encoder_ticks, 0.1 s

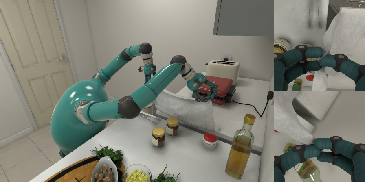R joints 133 75 -74 75 -107 84 -150, 700 -362 251, 65 -22 -73, 75 6 66, 0, tips 0 -7 129, 12 1 130, -12 3 130. L joints 155 31 -82 69 -60 91 119, 469 -116 227, 15 -15 -98, 71 71 0, 0, tips 0 9 129, 12 -3 130, -12 -3 130. Torso joints 374. Camera 304 -970 614, 6 90 -43, 99 -10 -7
3564,2899,1203,2900,835,3009,336,0,0,-7,129,12,1,130,-12,3,130,3810,2398,1112,2832,1370,3088,3405,0,0,9,129,12,-3,130,-12,-3,130,374

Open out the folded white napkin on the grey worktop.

3602,2859,1190,2850,807,2970,318,0,0,-1,125,12,-3,127,-12,-3,127,3826,2426,1124,2791,1360,3101,3358,0,0,2,125,12,3,127,-12,3,128,373
